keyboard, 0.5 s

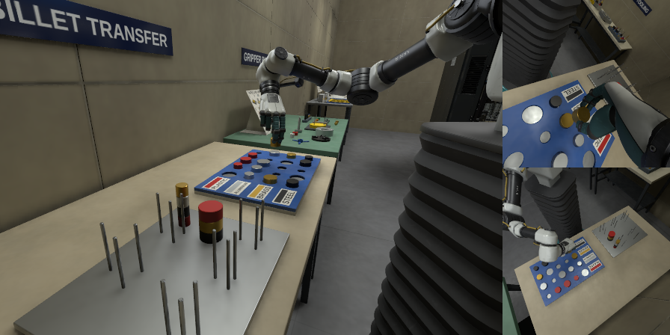R 83 183 793, 0 100 0, 11 0 -99, 26, tips 16 24 124, 24 66 125, 7 65 126, -10 43 56, -22 41 51. Base. Camera 339, 1 34 94, 100 -3 0

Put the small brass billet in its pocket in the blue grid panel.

> d1 x15 thumb 0 8 -3 index 0 -2 -1 middle -1 -2 -1 B -30 -57 2.3
